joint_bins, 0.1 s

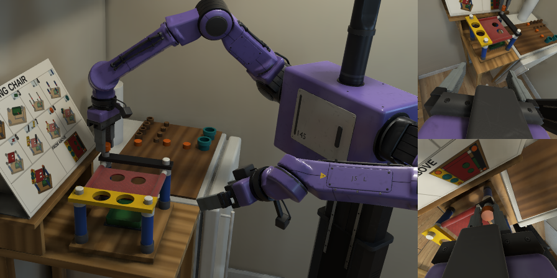R joints 136 6 -25 85 33 -62 46, 533 -434 1054, 0 0 -100, -87 -49 0, 28. L joints 118 57 60 120 -39 -33 -31, 474 46 1139, 20 -79 -57, -97 -24 0, 94. Torso joints 835. Base. Camera 1059 784 1735, -53 -72 -44, -82 56 7

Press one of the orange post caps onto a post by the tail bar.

128 128 128 128 128 128 128 49 128 128 128 128 128 128 128 255 128 128 128 128
